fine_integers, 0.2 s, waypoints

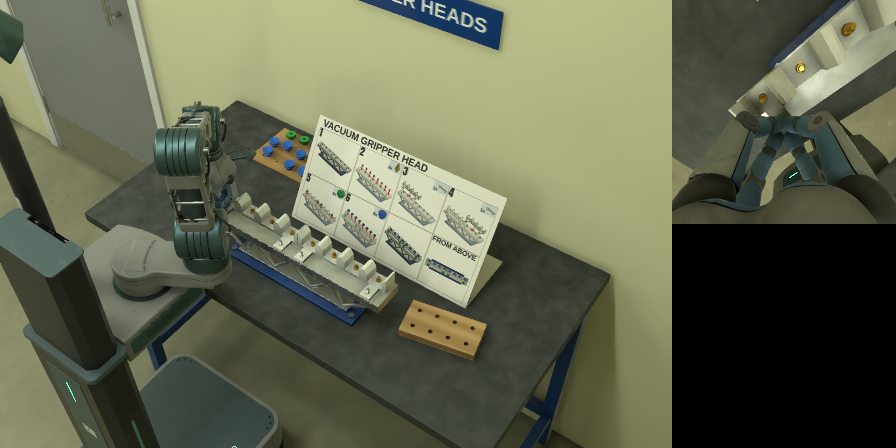R 334 -2 157, 0 0 -100, -99 -11 0, 7, tips 0 -13 158, 13 0 158, 0 13 157, -13 0 158. Base. Camera -648 -1170 1579, 55 44 -71, 60 -80 -3
33350,-193,15743,23359,-20980,11,724,0,-1316,15772,1337,0,15766,0,1308,15723,-1345,0,15791,0,0,0

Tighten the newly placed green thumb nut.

33350,-193,15437,24425,-19729,12,769,0,-1400,15808,1387,0,15706,0,1308,15716,-1320,0,15787,12,0,2
